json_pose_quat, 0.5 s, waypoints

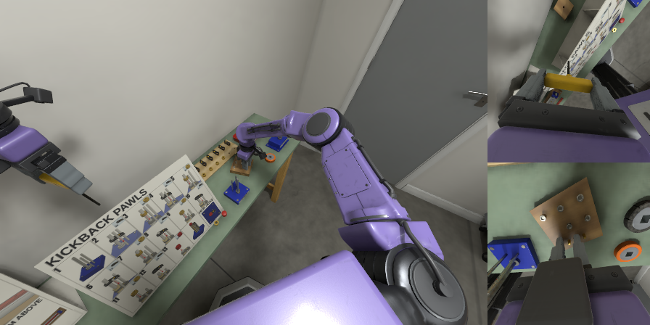R 614 -223 43, 0 0 -100, 63 -77 0, 20. L 424 246 411, 0 0 -100, -58 -81 0, 83. Base. Camera 123 -27 688, 61 -22 -76, -35 -94 0
{"right": {"position": [0.614, -0.223, 0.043], "rotation": [0.001, -0.942, -0.336, 0.000], "gripper": 0.020}, "left": {"position": [0.424, 0.246, 0.411], "rotation": [0.001, -0.952, 0.306, -0.002], "gripper": 0.083}, "base": [0.000, 0.000, 0.000]}

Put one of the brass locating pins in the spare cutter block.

{"right": {"position": [0.615, -0.223, 0.043], "gripper": 0.000}, "left": {"position": [0.424, 0.246, 0.412], "gripper": 0.073}}
